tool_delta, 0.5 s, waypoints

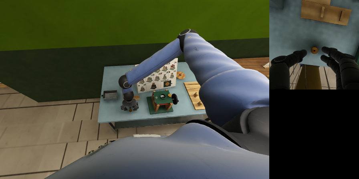R -42 848 340, 1 100 0, 99 -1 17, 44, tips 0 -34 176, 15 33 178, -15 33 178. Base. Camera 887, 0 84 54, 100 0 0

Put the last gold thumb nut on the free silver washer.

R500500509500500500501t500501500i500499500m500500500 B500500500
